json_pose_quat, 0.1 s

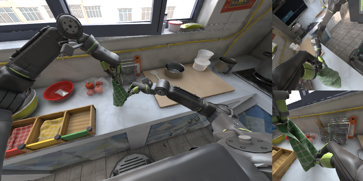R 460 -64 162, -5 74 -67, 100 8 1, 0, tips 15 41 126, 25 48 125, 7 50 126, -10 43 56, -22 42 51. L 450 -7 327, 0 0 -100, 21 98 0, 0, tips 16 -46 122, 25 -54 126, 5 -53 125, -11 -43 56, -22 -42 51. Base. Head -15 48. Camera 99 -22 606, 65 -17 -74, -26 -97 0
{"right": {"position": [0.460, -0.064, 0.162], "rotation": [0.295, -0.620, -0.671, -0.280], "gripper": 0.000, "thumb": [0.015, 0.041, 0.126], "index": [0.025, 0.048, 0.125], "middle": [0.007, 0.050, 0.126], "ring": [-0.010, 0.043, 0.056], "little": [-0.022, 0.042, 0.051]}, "left": {"position": [0.450, -0.007, 0.327], "rotation": [0.000, -0.107, -0.994, 0.001], "gripper": 0.000, "thumb": [0.016, -0.046, 0.122], "index": [0.025, -0.054, 0.126], "middle": [0.005, -0.053, 0.125], "ring": [-0.011, -0.043, 0.056], "little": [-0.022, -0.042, 0.051]}, "base": [0.000, 0.000, 0.000], "head": [-0.262, 0.837]}

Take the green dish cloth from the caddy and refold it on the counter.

{"right": {"position": [0.467, -0.080, 0.166], "rotation": [0.288, -0.600, -0.703, -0.251], "thumb": [0.018, 0.069, 0.115], "index": [0.020, 0.038, 0.120], "middle": [0.005, 0.038, 0.120], "little": [-0.021, 0.041, 0.051]}, "left": {"position": [0.444, -0.010, 0.324], "rotation": [0.002, -0.107, -0.994, 0.001], "thumb": [0.018, -0.061, 0.116], "index": [0.021, -0.044, 0.121], "middle": [0.005, -0.044, 0.120], "ring": [-0.011, -0.043, 0.055], "little": [-0.022, -0.041, 0.051]}, "head": [-0.264, 0.837]}
